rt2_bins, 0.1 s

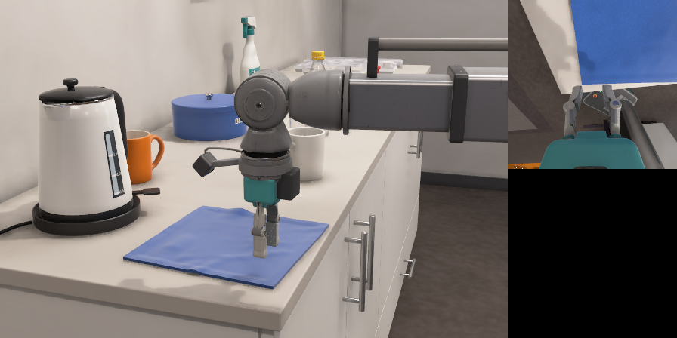R 610 -420 55, 0 0 -100, -76 -65 0, 30. Camera 962 282 396, -41 -86 -29, -90 43 -1

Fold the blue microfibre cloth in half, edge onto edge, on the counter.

0 128 130 128 128 128 126 146
